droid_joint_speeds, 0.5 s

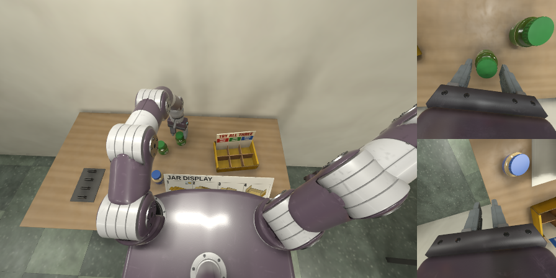R joints 57 29 34 118 -11 0 -37, 207 -412 160, 0 0 -100, 16 99 0, 24. L joints -3 62 30 52 -3 43 -11, 516 174 87, -13 4 -99, 26 97 0, 62. Torso joints 850. Base. Camera 10 0 909, 51 1 -86, 3 -100 0

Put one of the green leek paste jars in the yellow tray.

[0.00, 0.00, 0.00, 0.00, 0.00, 0.00, 0.00, 0.74, 0.01, 0.03, -0.01, -0.02, 0.00, 0.00, 0.00, 0.40, 0.000, 0.000, 0.000, 0.000]
